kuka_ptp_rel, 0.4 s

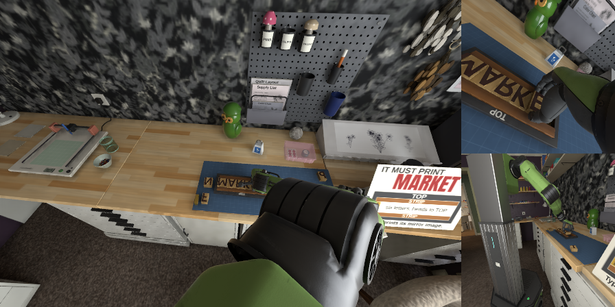R joints -30 43 102 -58 82, 303 -458 789, 0 0 -100, 57 -82 0, 45, tips 15 17 124, 24 77 125, 6 77 125, -10 43 56. Torso joints 793. Base. Head -48 50. Camera 102 -58 1544, 43 -48 -77, -74 -67 0

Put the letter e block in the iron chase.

PTP_REL {A1 0.14, A2 -0.12, A3 -0.08, A4 -0.03, A5 -0.15}
GRIP(47.0)
SET_thumb({thumb_x -1.6, thumb_y -16.9, thumb_z 2.1})
SET_index({index_x 0.5, index_y 8.5, index_z 1.0})
SET_middle({middle_x -0.3, middle_y 9.0, middle_z 2.0})
